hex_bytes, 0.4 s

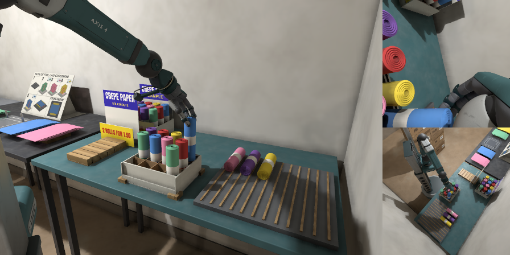R -7 242 780, 47 87 -14, 23 3 97, 33, tips 15 23 124, 21 71 125, 4 70 125. Base. Camera 432, 0 32 95, 100 0 0

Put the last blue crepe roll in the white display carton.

83980586C800800800D02800800800800800800800800800800800800
